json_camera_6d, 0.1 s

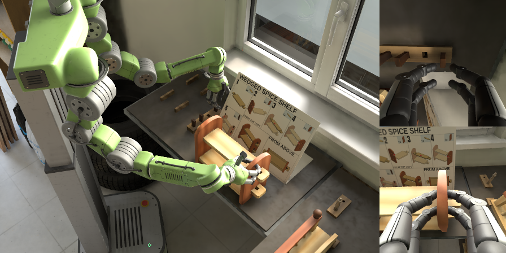R 223 152 1452, 63 -5 78, 67 55 -51, 11, tips 19 -14 145, 18 13 145, -18 14 145, -18 -14 145. L 137 -109 1852, 11 74 66, 75 -50 43, 23, tips 18 20 147, 18 -20 146, -18 -20 147, -18 20 146. Base. Camera 2201, -3 -67 -74
{"right": {"position": [0.223, 0.152, 1.452], "rotation": [0.401, -0.835, -0.376, 0.665, 0.548, -0.507], "gripper": 0.011, "thumb": [0.019, -0.014, 0.145], "index": [0.018, 0.013, 0.145], "middle": [-0.018, 0.014, 0.145], "ring": [-0.018, -0.014, 0.145]}, "left": {"position": [0.137, -0.109, 1.852], "rotation": [-0.656, -0.445, 0.610, 0.746, -0.504, 0.434], "gripper": 0.023, "thumb": [0.018, 0.020, 0.147], "index": [0.018, -0.020, 0.146], "middle": [-0.018, -0.020, 0.147], "ring": [-0.018, 0.020, 0.146]}, "base": [0.000, 0.000, 0.000]}

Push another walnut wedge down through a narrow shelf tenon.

{"right": {"position": [0.223, 0.152, 1.451], "rotation": [0.401, -0.835, -0.377, 0.666, 0.548, -0.506], "gripper": 0.000, "thumb": [0.019, 0.009, 0.133], "index": [0.017, -0.020, 0.125], "middle": [-0.019, -0.020, 0.125], "ring": [-0.019, 0.020, 0.124]}, "left": {"position": [0.138, -0.097, 1.864], "rotation": [-0.658, -0.444, 0.607, 0.743, -0.511, 0.432], "gripper": 0.024, "thumb": [0.018, 0.020, 0.146], "index": [0.018, -0.019, 0.146], "middle": [-0.018, -0.020, 0.147], "ring": [-0.018, 0.021, 0.146]}, "base": [0.000, 0.000, 0.000]}
